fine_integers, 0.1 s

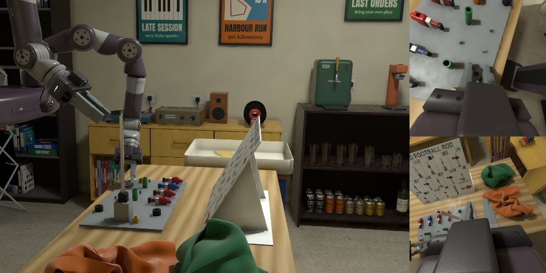R 431 -223 316, 79 -8 -61, -10 -100 0, 26. L 374 147 30, 12 -63 -77, -98 -18 0, 25. Base. Camera 797 -1168 466, -12 97 -20, 99 12 2
43102,-22308,31636,27768,-1326,13666,2593,37382,14735,3009,20022,-16620,7297,2550,0,0,0

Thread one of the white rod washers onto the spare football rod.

43098,-22310,31638,27766,-1325,13667,2593,37384,14776,3467,20022,-16618,7299,1768,14,-13,-1
